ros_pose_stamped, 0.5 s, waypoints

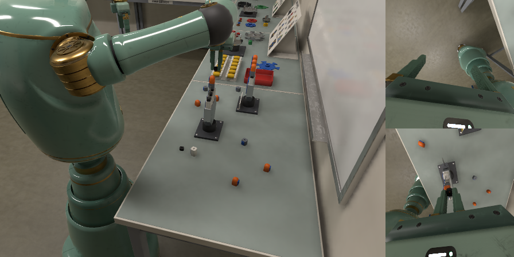R 511 -46 280, 0 -2 -100, 78 -63 1, 14. L 292 438 304, 0 0 -100, 0 -100 0, 110. Base. Camera 46 -850 711, 33 72 -61, 91 -42 0
right_pose: {position: {x: 0.5106, y: -0.0459, z: 0.2796}, orientation: {x: 0.903, y: 0.430, z: -0.005, w: 0.007}}
right_gripper: {position: 0.0138}
left_pose: {position: {x: 0.2924, y: 0.4381, z: 0.3039}, orientation: {x: -1.000, y: 0.000, z: 0.002, w: 0.000}}
left_gripper: {position: 0.1100}
base: {forward: 0.0000, left: 0.0000, turn_left: 0.000}

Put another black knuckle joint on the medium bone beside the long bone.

right_pose: {position: {x: 0.5109, y: -0.0311, z: 0.2730}, orientation: {x: 0.905, y: 0.426, z: -0.001, w: 0.004}}
right_gripper: {position: 0.0000}
left_pose: {position: {x: 0.2924, y: 0.4375, z: 0.3041}, orientation: {x: -1.000, y: 0.001, z: 0.001, w: 0.000}}
